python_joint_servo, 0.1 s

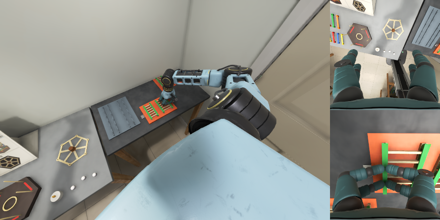R joints 20 70 -41 98 68 -73 -55, 408 -407 817, 0 0 -100, 23 97 0, 1, tips 19 -8 108, 19 9 108, -19 8 108, -19 -9 108. L joints 97 40 -70 76 -90 115 -53, 533 249 1180, 0 0 -100, 0 -100 0, 112, tips 19 66 131, 19 -66 131, -19 -66 131, -19 66 131. Torso joints 745. Base. Head -47 57. Camera 102 -52 1432, 38 -40 -84, -73 -69 0
right.servo_j([0.344, 1.222, -0.721, 1.706, 1.180, -1.280, -0.967])
right.gripper.move(0.001)
right.move_thumb(0.019, -0.008, 0.108)
right.move_index(0.019, 0.009, 0.108)
right.move_middle(-0.019, 0.008, 0.108)
right.move_ring(-0.019, -0.009, 0.108)
left.servo_j([1.700, 0.700, -1.224, 1.328, -1.575, 2.011, -0.925])
left.gripper.move(0.112)
left.move_thumb(0.019, 0.066, 0.131)
left.move_index(0.019, -0.066, 0.131)
left.move_middle(-0.019, -0.066, 0.131)
left.move_ring(-0.019, 0.066, 0.131)
torso.move(0.745)
base.move(0.000, 0.000, 0.000)
head.move(-0.814, 0.987)

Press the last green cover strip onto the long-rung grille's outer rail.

right.servo_j([0.343, 1.210, -0.726, 1.693, 1.170, -1.274, -0.970])
right.gripper.move(0.000)
right.move_thumb(0.019, -0.007, 0.107)
right.move_index(0.019, 0.006, 0.106)
right.move_middle(-0.019, 0.005, 0.106)
right.move_ring(-0.019, -0.006, 0.106)
head.move(-0.813, 0.987)
